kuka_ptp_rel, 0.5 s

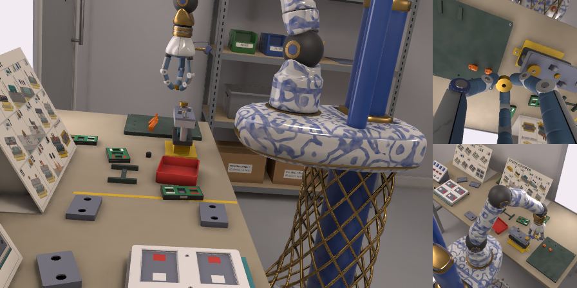R joints 53 17 24 124 -11 41 -95, 370 -194 163, 0 -1 -100, 29 96 -1, 20, tips 0 -19 146, 15 9 146, -15 9 146. Torso joints 577. Base. Camera 570 1261 426, -22 -93 -29, -97 20 12

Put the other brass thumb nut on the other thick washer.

PTP_REL {A1 4.48, A2 -2.68, A3 14.61, A4 6.33, A5 -3.85, A6 -1.44, A7 -34.27}
GRIP(4.6)
